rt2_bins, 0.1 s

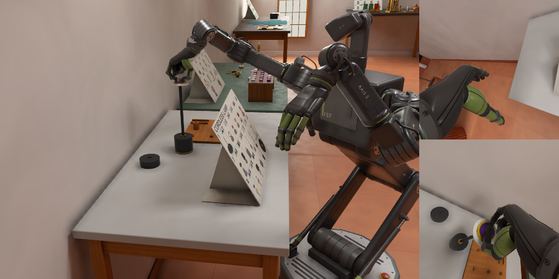R 493 -460 299, 0 0 -100, 58 -82 0, 9, tips 18 30 106, 19 65 108, 7 44 64, -9 41 57, -22 41 52. L 550 215 296, 0 0 -100, -100 0 0, 96, tips 15 12 123, 21 -106 124, 4 -106 125, -13 -107 122, -28 -104 102. Base. Camera 1267 873 708, -51 -76 -40, -82 57 -3

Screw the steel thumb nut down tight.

0 128 128 128 128 128 127 210 128 126 128 128 130 128 128 128 130 128 128 129 128 128 129 128 128 128 128 128 128 0 128 128 128 128 128 128 128 128 128 128 128 128 128 128 128 128 128 128
